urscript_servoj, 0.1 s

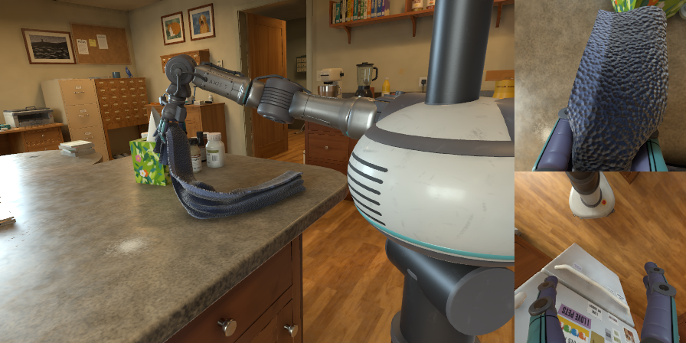R joints 150 -8 56 82 -22 -75 -30, 270 55 1098, 0 0 -100, 0 100 0, 83, tips 0 -50 96, 8 49 97, -8 49 97. L joints 79 129 -104 49 109 -93 36, -402 421 1063, -30 17 -94, 83 53 -17, 0, tips 0 11 95, 8 0 96, -8 -1 96. Torso joints 328. Camera -282 -329 1197, 11 95 -28, 99 -13 -5
servoj([2.6109, -0.1370, 0.9811, 1.4372, -0.3772, -1.3049, -0.5278]) # right
rq_move(0) # right
set_thumb([0.000, -0.050, 0.096]) # right
set_index([0.008, 0.049, 0.097]) # right
set_middle([-0.008, 0.049, 0.097]) # right
servoj([1.3846, 2.2499, -1.8234, 0.8521, 1.8992, -1.6317, 0.6355]) # left
rq_move(255) # left
set_thumb([0.000, 0.011, 0.095]) # left
set_index([0.008, 0.000, 0.096]) # left
set_middle([-0.008, -0.001, 0.096]) # left
set_torso([0.328])

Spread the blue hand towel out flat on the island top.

servoj([2.6109, -0.1372, 0.9813, 1.4356, -0.3770, -1.3063, -0.5282]) # right
servoj([1.4213, 2.2831, -1.8843, 0.8649, 1.9274, -1.5832, 0.8848]) # left
set_thumb([0.000, -0.019, 0.070]) # left
set_index([0.008, 0.024, 0.076]) # left
set_middle([-0.008, 0.024, 0.076]) # left
